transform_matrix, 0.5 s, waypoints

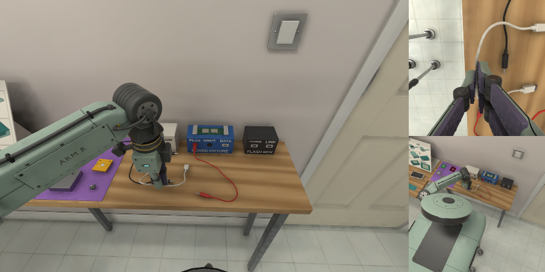R 543 125 83, 0 0 -100, 100 -3 0, 2. Base. Head 0 41. Camera 240 0 517, 75 0 -66, 0 -100 0
matrix: 0.032 0.999 0.003 0.543 0.999 -0.032 -0.001 0.125 -0.001 0.003 -1.000 0.083; gripper: 0.002
base: 0.000 0.000 0.000
head: 0.000 0.721

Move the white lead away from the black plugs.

matrix: 0.033 0.999 0.002 0.632 0.999 -0.033 -0.001 0.113 -0.001 0.002 -1.000 0.233; gripper: 0.000
head: -0.002 0.721
